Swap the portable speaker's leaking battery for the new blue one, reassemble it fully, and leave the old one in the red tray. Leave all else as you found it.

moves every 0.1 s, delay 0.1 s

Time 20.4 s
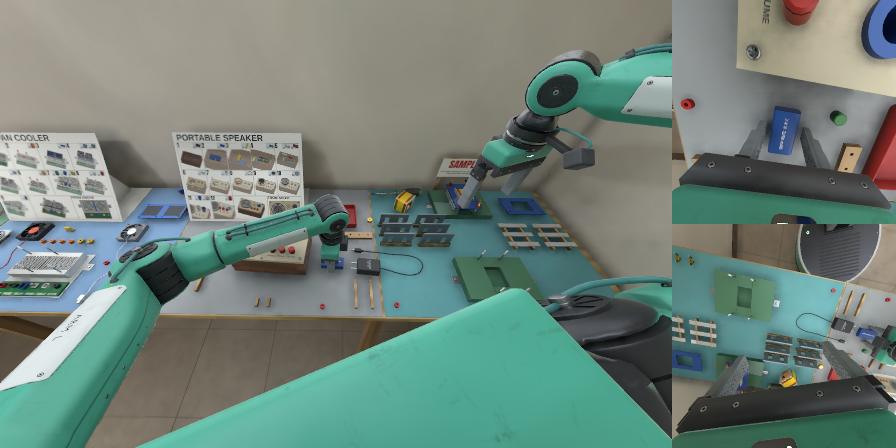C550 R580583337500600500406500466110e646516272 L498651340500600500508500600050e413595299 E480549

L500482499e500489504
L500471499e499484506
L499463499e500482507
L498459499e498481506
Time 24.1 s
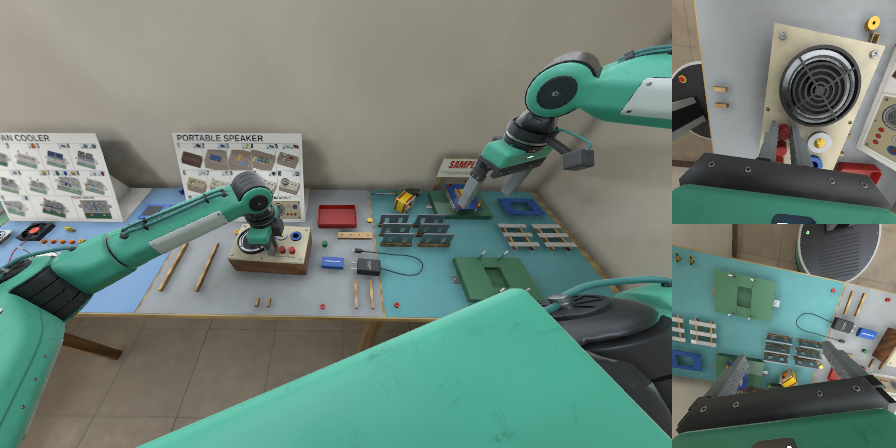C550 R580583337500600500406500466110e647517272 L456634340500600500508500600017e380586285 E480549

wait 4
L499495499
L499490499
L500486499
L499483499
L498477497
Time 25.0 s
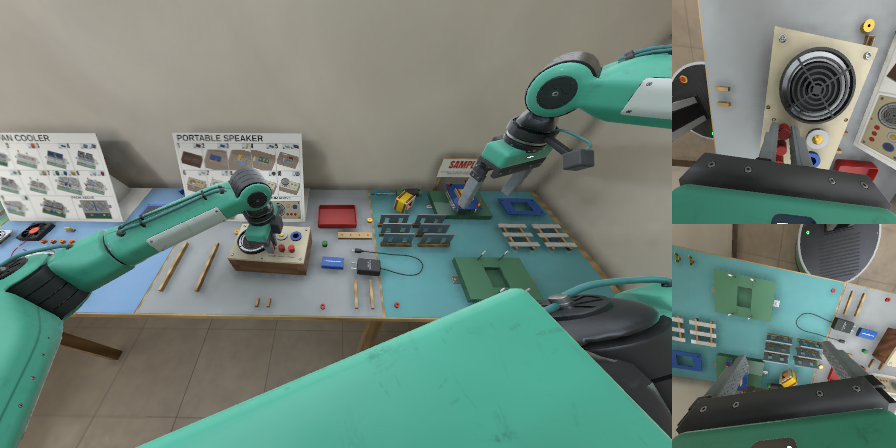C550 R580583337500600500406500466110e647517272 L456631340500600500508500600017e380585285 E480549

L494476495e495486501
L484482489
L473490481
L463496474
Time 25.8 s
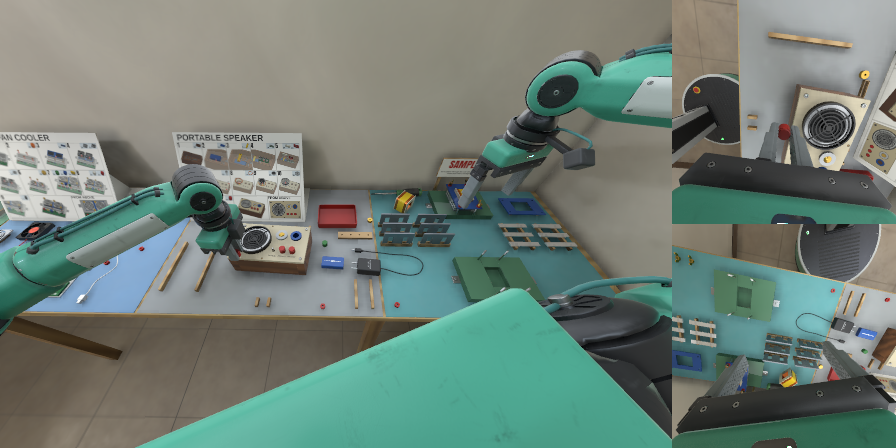C550 R580583337500600500406500466110e647517272 L435622327501600501508499600017e362580269 E480549

L480522485e488507477
L489526492e496511487
L494528496
L498529497
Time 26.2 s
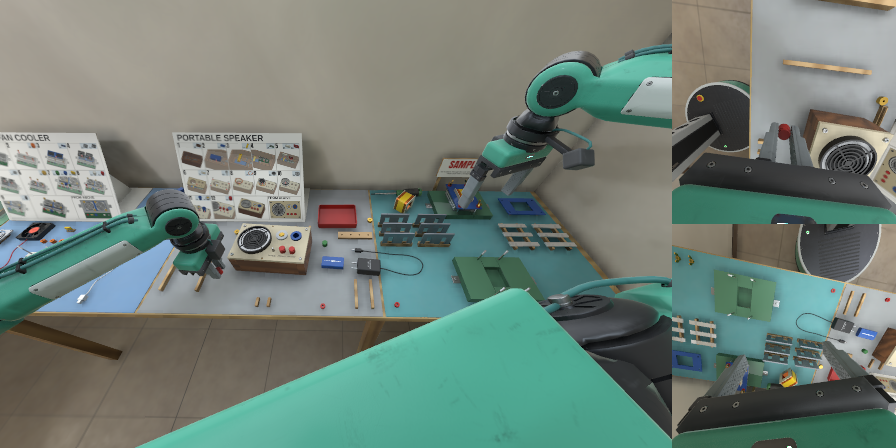C550 R581583337500600500406500466110e647517272 L425631320500600500508500600017e355582258 E480549

L499528498
L499528499
L500528499
L500524499
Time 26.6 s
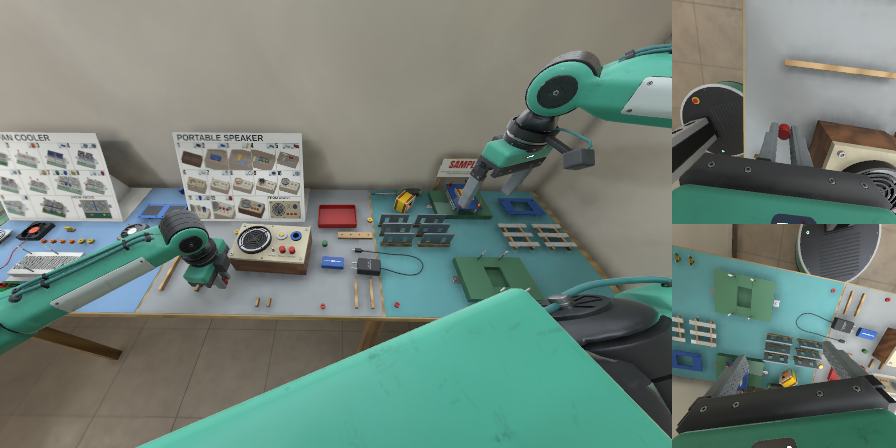C550 R581583337500600500406500466110e647517272 L424644320500600500508500600017e356588255 E480549

L500519499500500500515
L500510499500500500513
hold
hold
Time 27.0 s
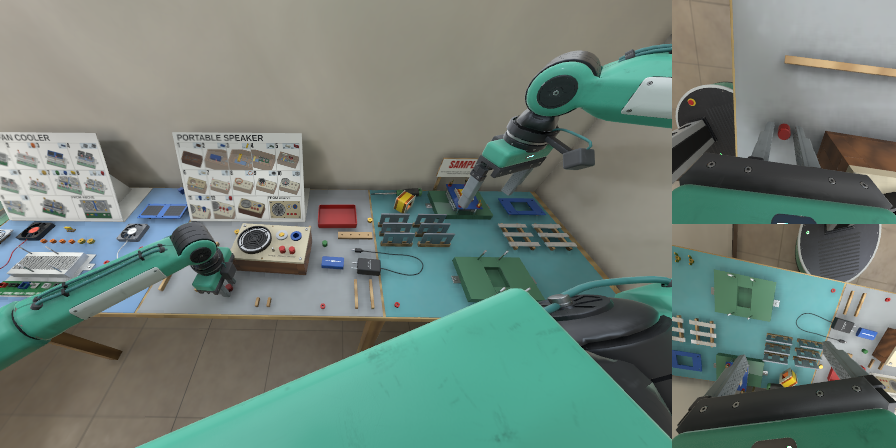C550 R581583337500600500406500466110e647517272 L424652320500600500508500600030e357592254 E480549

hold
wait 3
L499491499e498493502
L499480499
L500468499
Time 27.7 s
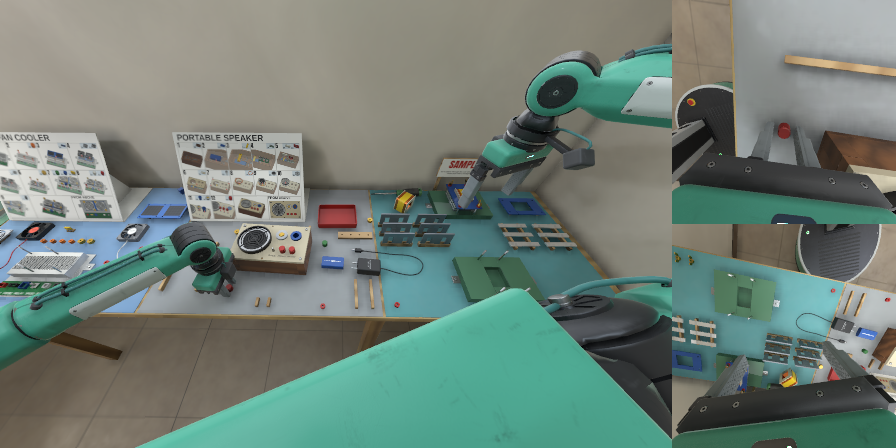C550 R581583337500600500406500466110e647517272 L424651320500600500508500600030e357591255 E480549

L501460499
L502456500
L506458503
L517465509e509485523
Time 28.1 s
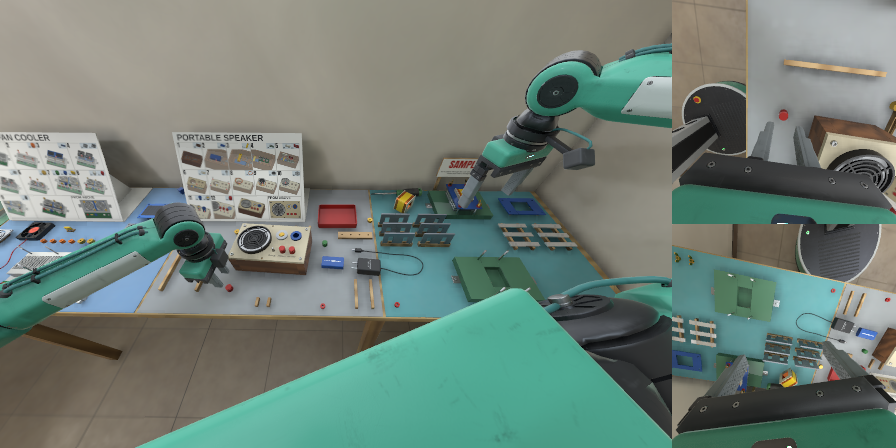C550 R581583337500600500406500466110e647517272 L425635320500600500508500600030e355585257 E480549

L529474515
L541485521
L549495525
L551499527
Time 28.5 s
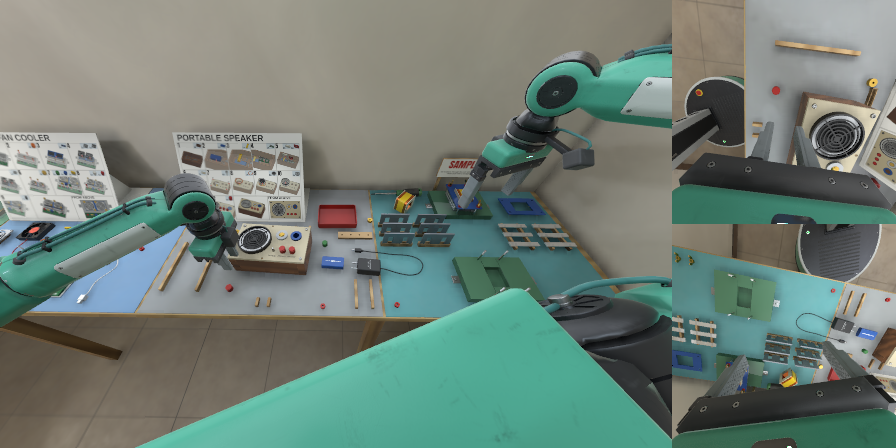C550 R581583337500600500406500466110e647517272 L437624326500600500508500600030e363581270 E480549

L549500525e540500539
L542502521
L532506516
L518513509
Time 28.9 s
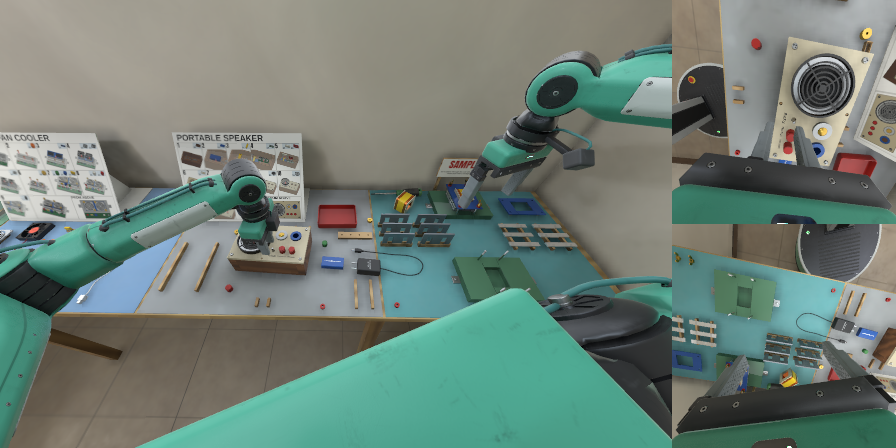C550 R580583337500600499406500466110e646516272 L457624337500600499508501600030e379581286 E480549

L507518503
L501519500
L500516500501500500478
L500510499
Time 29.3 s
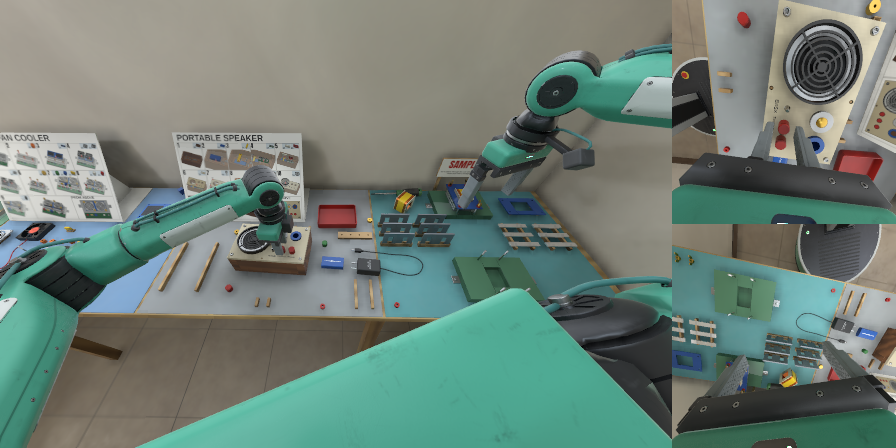C550 R580583337500600500406500466110e647516272 L463631340500600499508501600030e385585289 E480549

hold
hold
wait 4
L499496499
L499491499
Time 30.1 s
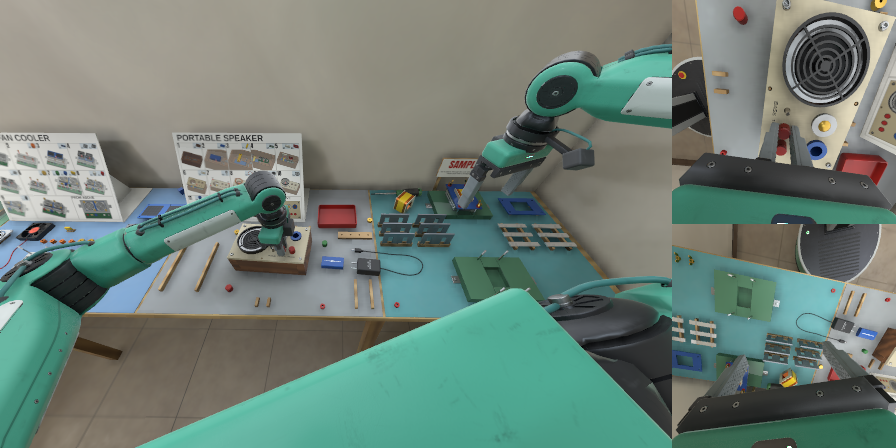C550 R580583337500600500406500466110e647517272 L463633340500600500508500600017e385587288 E480549

L499486499
L499483498
L498477497
L494475495e495486501
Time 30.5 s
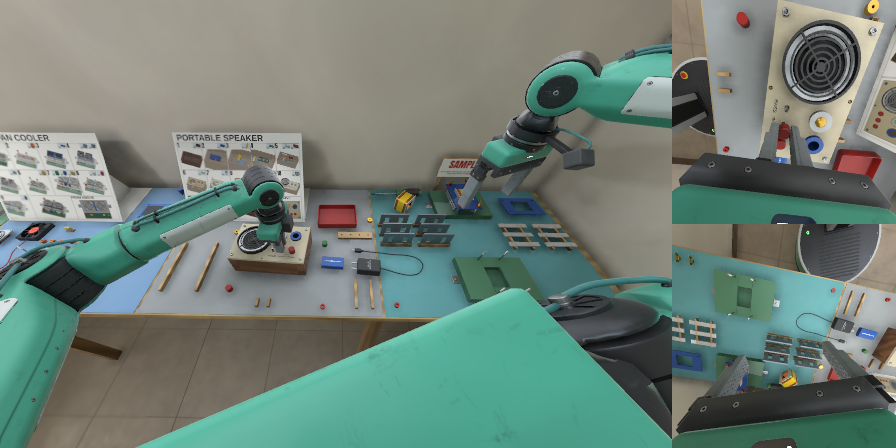C550 R580583337500600499406500466110e647516272 L463629340500600500508500600017e384585289 E480549

L484481489e485488493
L474490482
L463496474
L456499469
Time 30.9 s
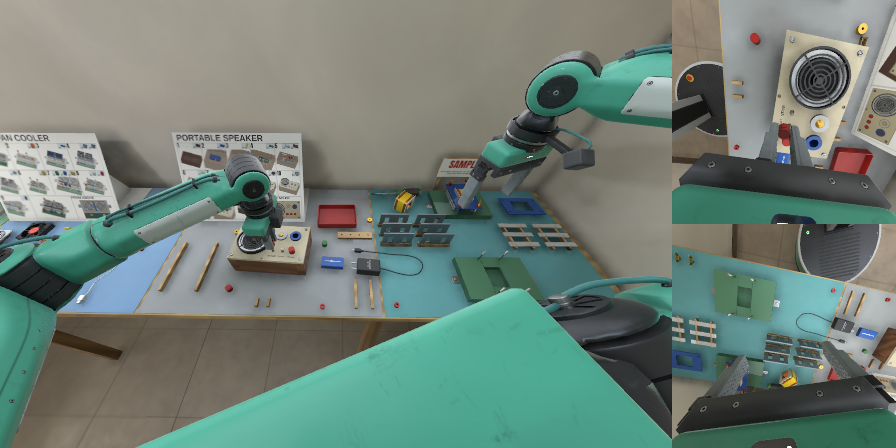C550 R580583337500600500406500466110e646516272 L454621334500600500508500600017e374580282 E480549

L454504467
L458511470
L469517478
L481523486e486506478
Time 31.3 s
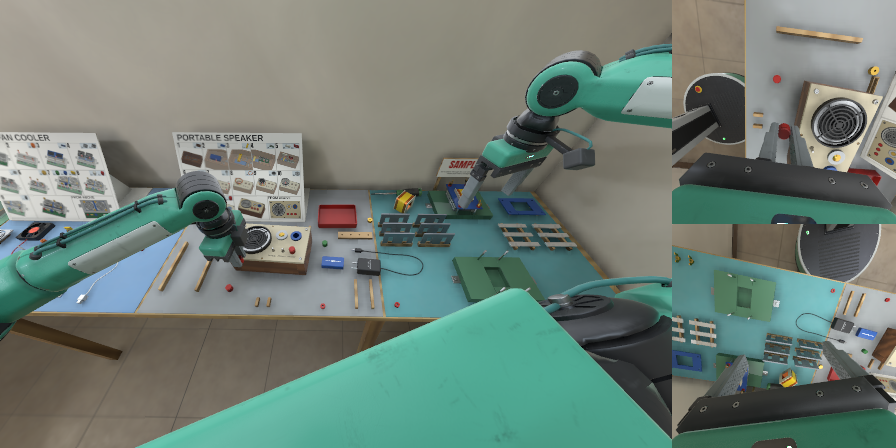C550 R581583337500600500406500466110e647517272 L438623323500600500508500600017e362582269 E480549

L489526492
L494528495
L497528497
L499529498
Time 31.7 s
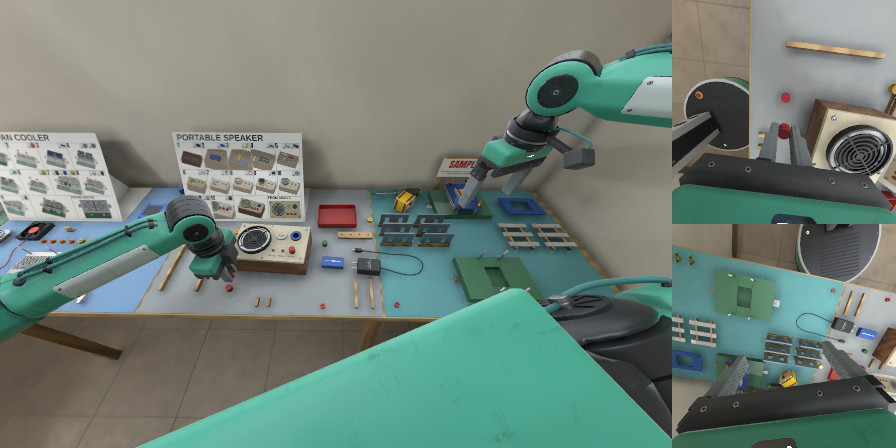C550 R581583337500600500406500466110e647517272 L432634320500600500508500600017e359585261 E480549

L500528499
L500527499
L499524499
L499519498500500500514
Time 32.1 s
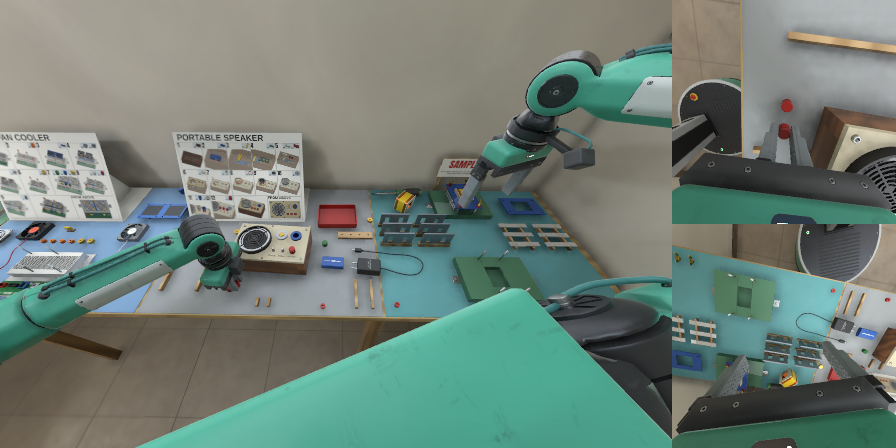C550 R581583337500600500406500466110e647517272 L432647319500600500508500600017e360591260 E480549

L500510499500500500513
L500503499e499498500
hold
hold
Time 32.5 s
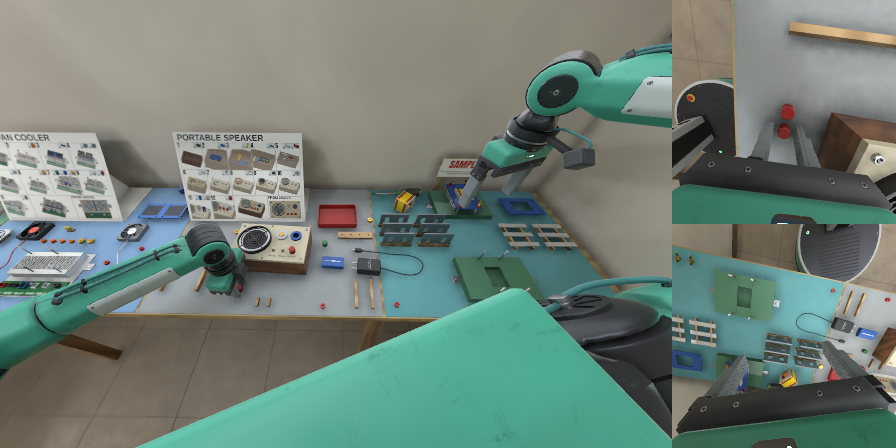C550 R581583337500600500406500466110e647517272 L432652319500600500508500600030e360593259 E480549

hold
hold
hold
L500491499
L500481499
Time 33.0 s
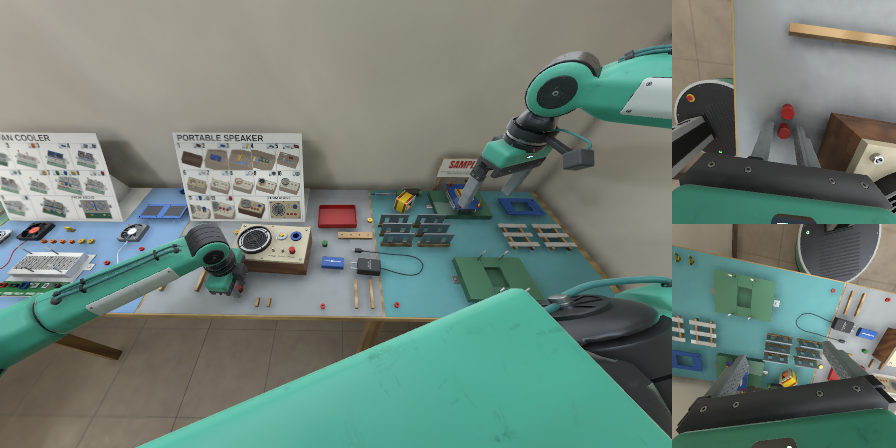C550 R581583337500600500406500466110e647517272 L432651319500600500508500600030e360592259 E480549

L500468499
L500460499
L502456500
L506457503e501481513
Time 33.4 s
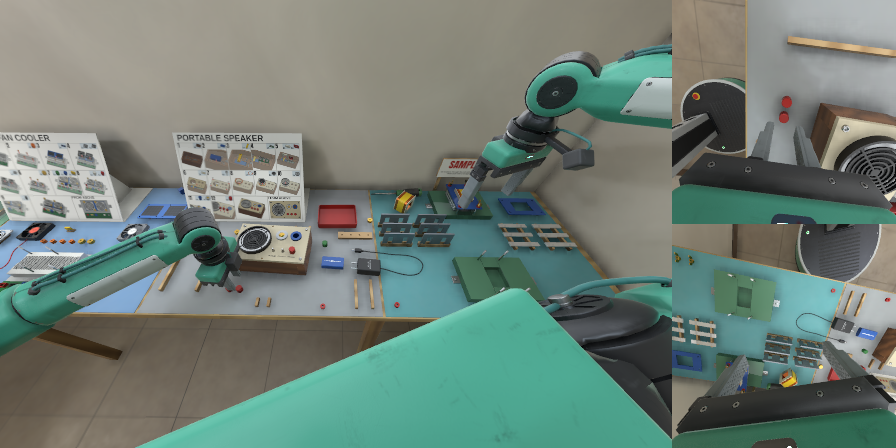C550 R581583337500600500406500466110e647517272 L432638319500600500508500600030e359588260 E480549

L517464509e510485523
L528473515e520490532
L540486521500499500500e530497539
L548494525e537500542
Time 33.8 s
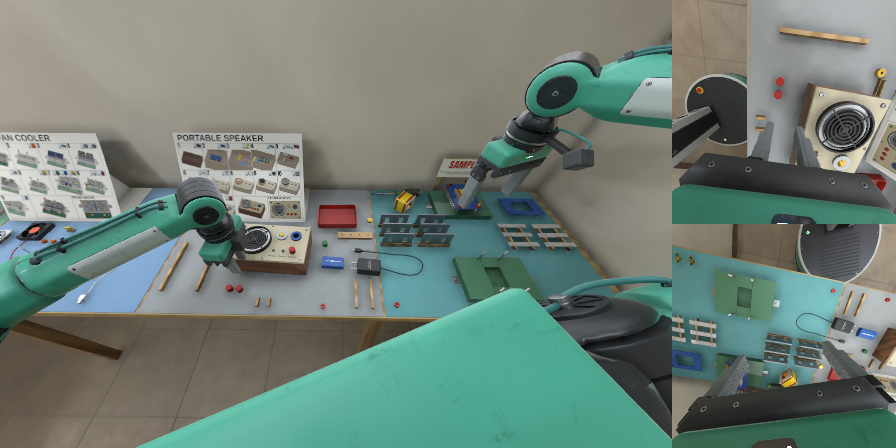C550 R581583337500600500406500466110e647517272 L441624324500600500508500600030e363582270 E480549

L551499527
L548499526
L542502521
L531506516
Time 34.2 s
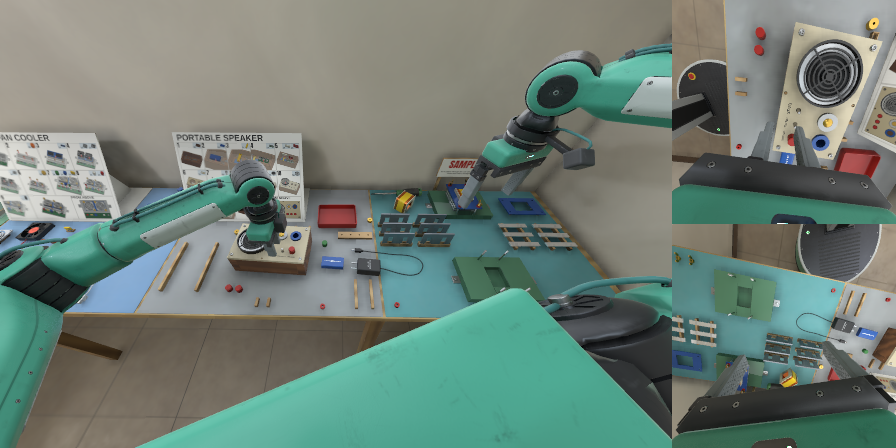C550 R580583337500600500406500466110e647516272 L462623335499600499507501600030e381582287 E480549

L518513509
L508519503
L502520500
L500516499501501499478e500505498
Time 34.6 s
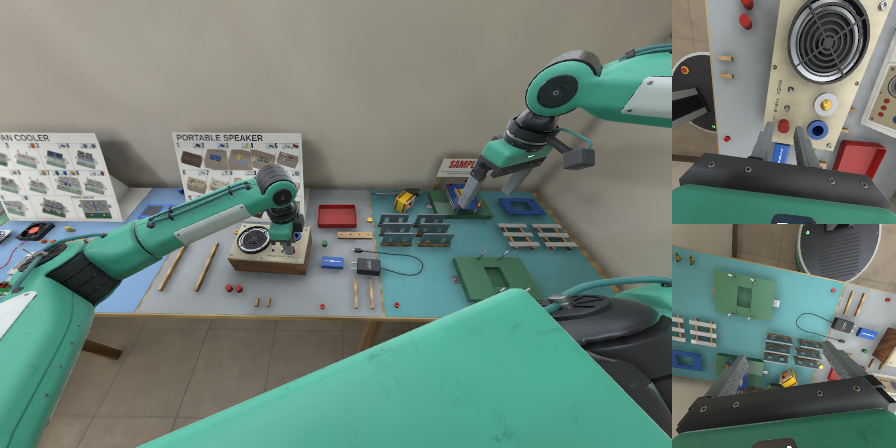C550 R580583337500600500406500466110e646516272 L470630339500600499507501600030e389585292 E480549

L499509499
hold
hold
hold
hold
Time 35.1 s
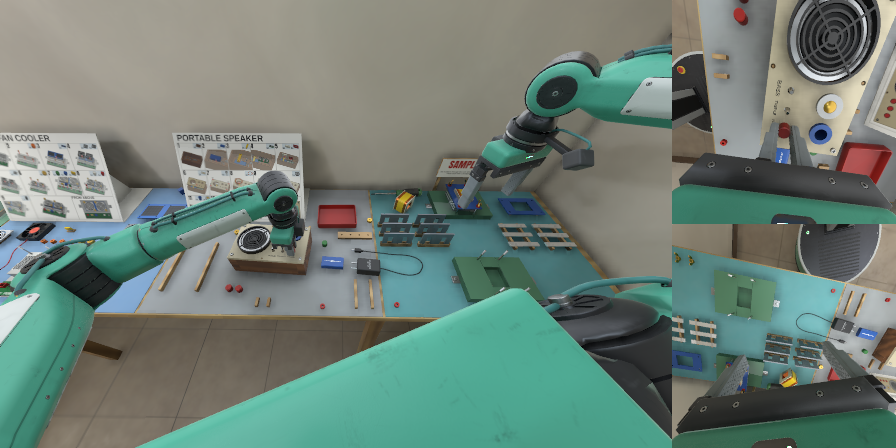C550 R580583337500600500406500466110e646517272 L470633340500600500508500600017e389586292 E480549

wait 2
L499498499
L499493499
L499487499
L499483499
L498478497
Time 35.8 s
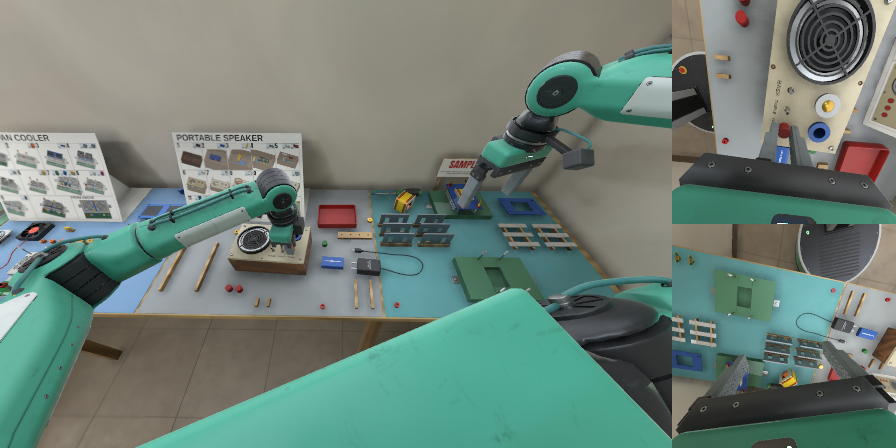C550 R580583337500600499406500466110e647517272 L470630339500600500508500600017e389585292 E480549

L495474495
L485480489
L474491481
L463497474
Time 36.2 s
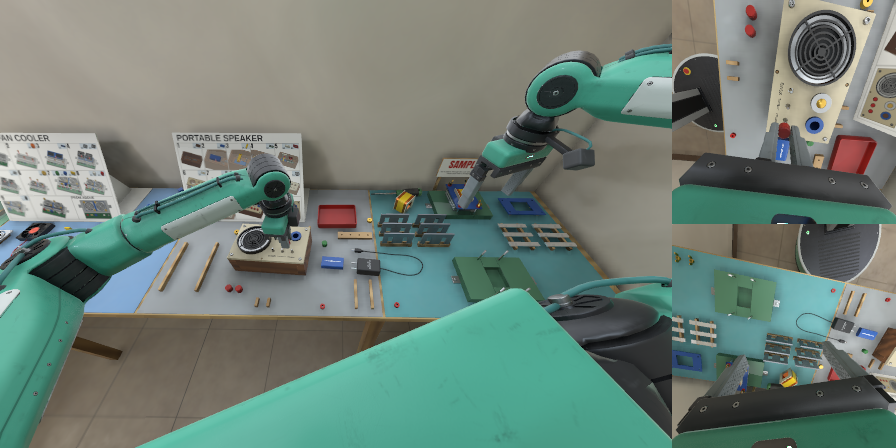C550 R580583337500600500406500466110e646517272 L467622337500600500508500600017e386582291 E480549

L456500469e461499468
L455505468e461499464
L458510469
L469517477
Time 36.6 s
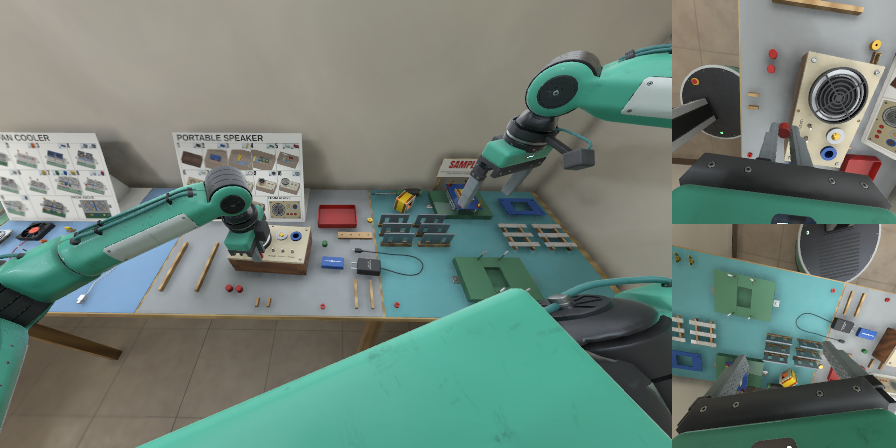C550 R580583337500600500406500466110e647517272 L450622326500600501508499600017e370582277 E480549

L481522486
L489527492
L495528495
L497528497
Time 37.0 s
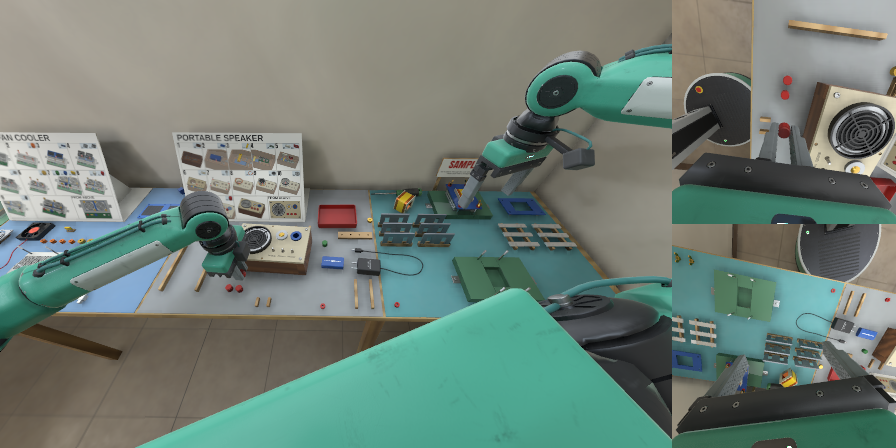C550 R581583337500600500406500466110e647517272 L440631319500600500508500600017e362586267 E480549

L498528498
L499527499
L500527499e503509498
L500525499
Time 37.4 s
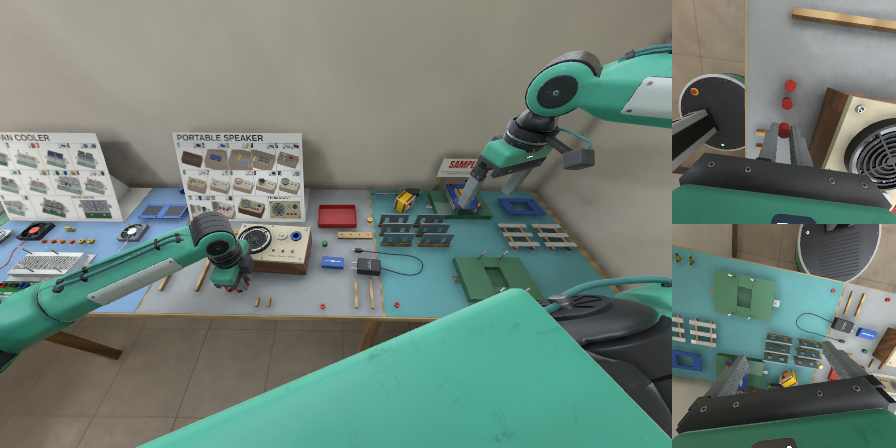C550 R581583337500600500406500466110e647517272 L439644319500600500508500600017e363592264 E480549

L500519499500500500515
L500510498500500500513
hold
hold
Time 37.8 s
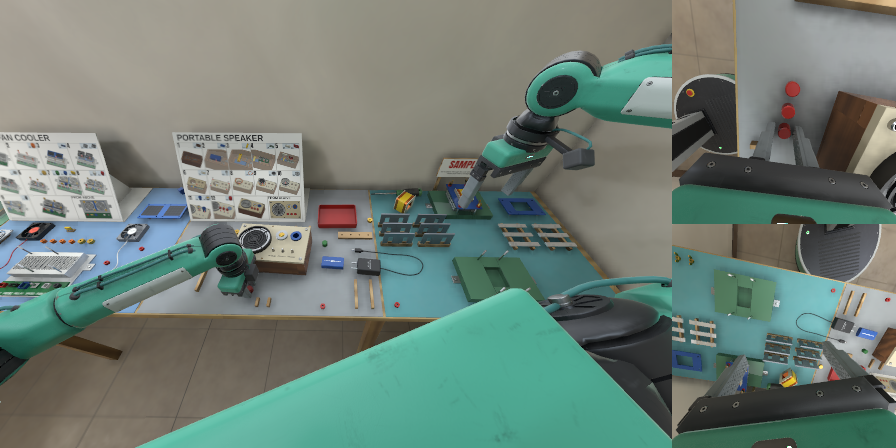C550 R581583337500600500406500466110e647517272 L439652319500600500508500600030e364595263 E480549

hold
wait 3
R497502505501504501460 L499491499
R495506513501510502460 L499481499
R493512524502517503460 L500469500
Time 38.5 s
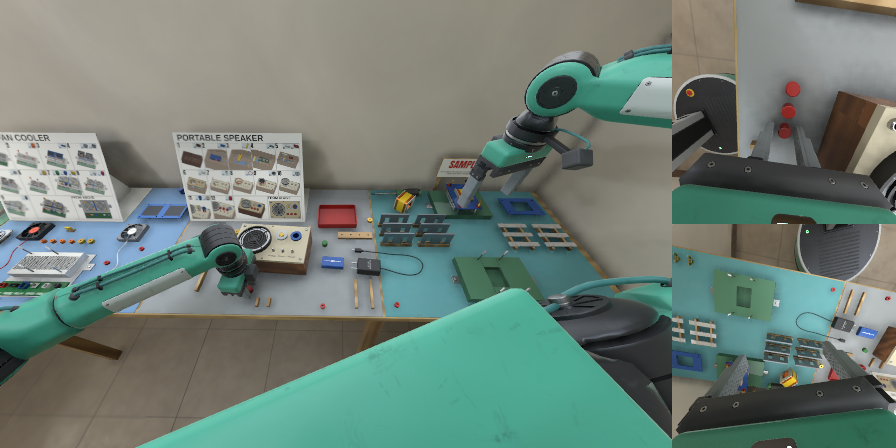C550 R580583338500600500405500468100e647517273 L439651319500600500508500600030e363594263 E480549

R490516534504524504460 L500460500
R488519541504529505461e492506533 L499456500
R487521545505532506500e487501535 L499455499
R486522548505533506500e484496535 L499455499
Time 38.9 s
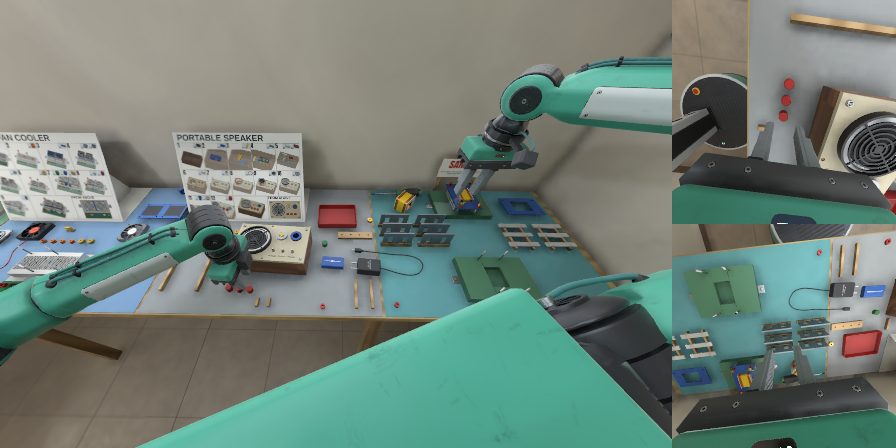C550 R576590352495600504400495500020e644520284 L439635319500600500508500600030e362588265 E480549

R486521548506533506500e479491535 L500457498
R487520547506532506500e475488535 L500466498
R487520547506532507500e472487535 L499476499
R487520548506533507500 L499488499
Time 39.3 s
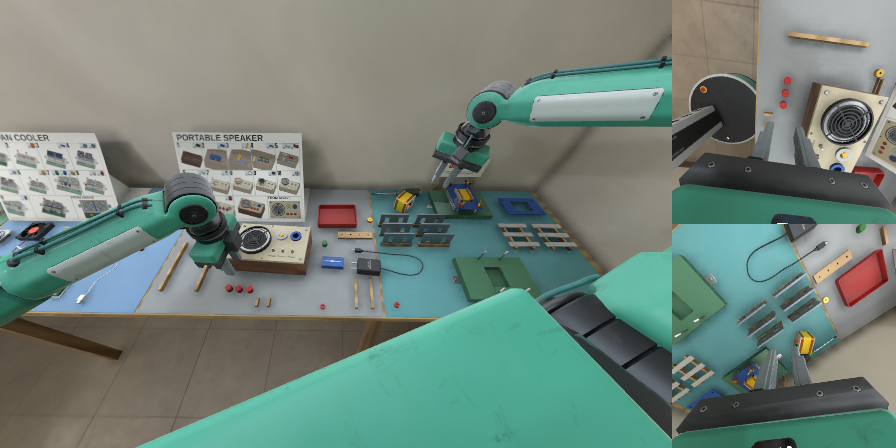C550 R571600372491599514413486547021e636516299 L439618318500600500508500600030e362580268 E480549

R487520549506533507500
R487520549506533506500
R488519547506532506500
R488520547506532506500
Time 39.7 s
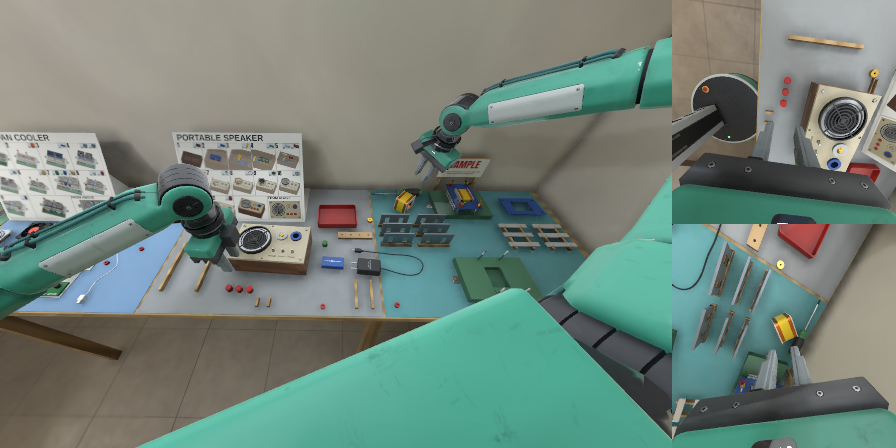C550 R565610393492596525447475581021e621512315 L439615319500600500508500600030e362578269 E480549

R488522544506530506500
R490525536505524505500
R493528524504517503500 L500499499
R497529513503510502500
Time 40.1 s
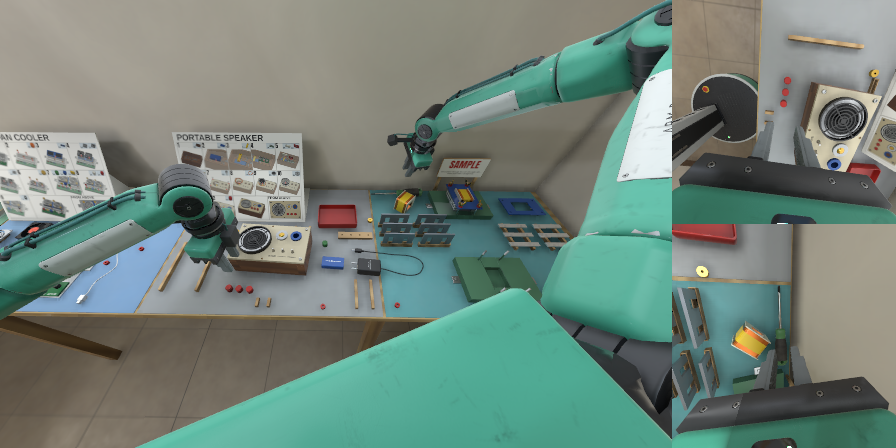C550 R561621412498594533487467593021e604514330 L439615318500600500508500600030e362578269 E480549

R498528506502505501500
R500523501
R499518499
R499509499
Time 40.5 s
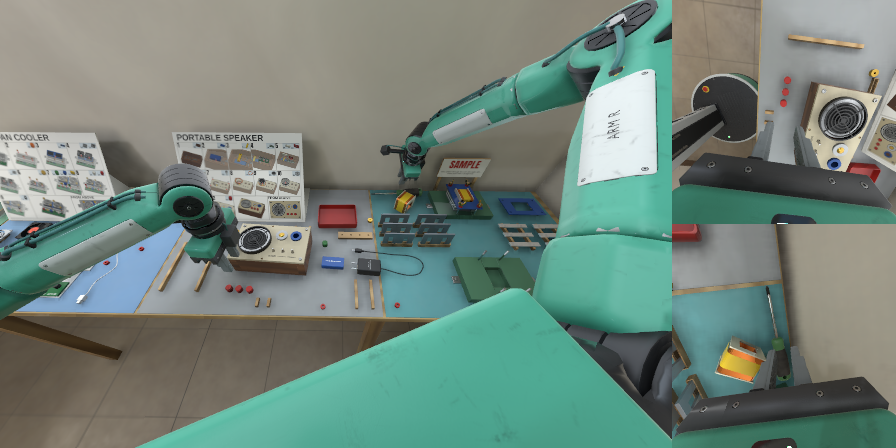C550 R560633416499594535497465594021e597519336 L439615318500600500508500600030e362578269 E480549

hold
hold
R500499498
hold
hold
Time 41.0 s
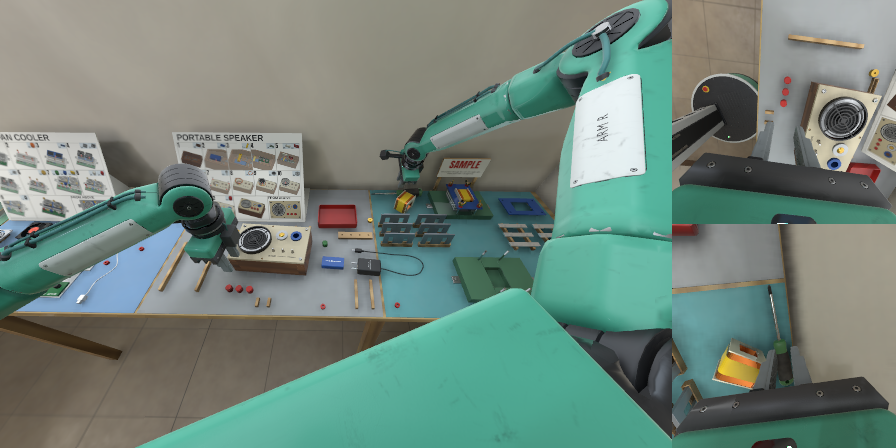C550 R560636416499593536497464593021e596520337 L439615318500600500508500600030e362578269 E480549

hold
hold
hold
R499497498
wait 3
